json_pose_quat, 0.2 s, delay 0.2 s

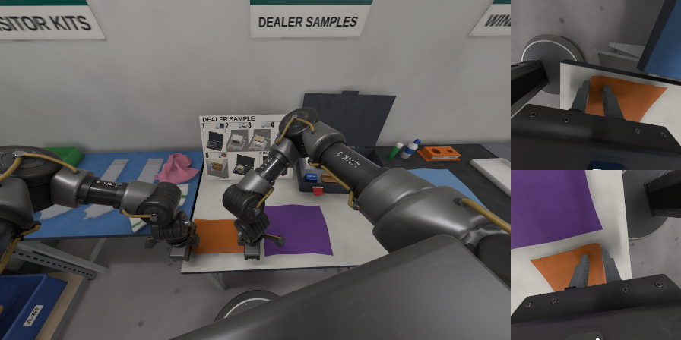R 320 -72 20, 1 0 -100, -96 29 0, 25. L 378 134 18, 0 0 -100, 96 -29 0, 25. Base. Head -17 48. Camera 125 -23 665, 64 -20 -75, -29 -96 0
{"right": {"position": [0.320, -0.072, 0.020], "rotation": [0.003, -0.596, 0.803, 0.000], "gripper": 0.025}, "left": {"position": [0.378, 0.134, 0.018], "rotation": [0.001, -0.803, -0.596, -0.001], "gripper": 0.025}, "base": [0.000, 0.000, 0.000], "head": [-0.298, 0.841]}

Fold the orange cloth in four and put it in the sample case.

{"right": {"position": [0.306, -0.068, 0.021]}, "left": {"position": [0.364, 0.137, 0.019]}, "head": [-0.296, 0.841]}
